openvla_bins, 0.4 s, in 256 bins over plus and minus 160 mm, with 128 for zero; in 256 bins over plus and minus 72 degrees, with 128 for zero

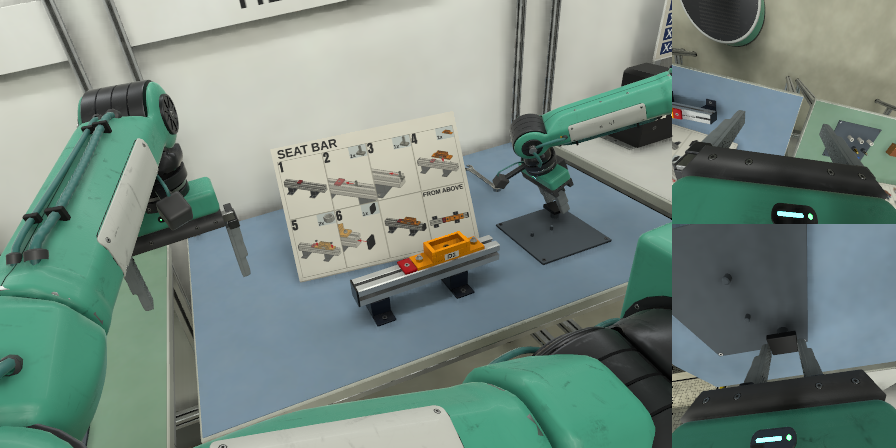R 508 -49 1079, 53 63 56, -30 -48 82, 39. L -173 71 577, 15 83 53, -92 32 -22, 110. Base. Camera 1520, -15 -83 -54

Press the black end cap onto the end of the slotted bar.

114 118 108 123 120 142 68 128 128 128 128 128 128 255 128 128 128
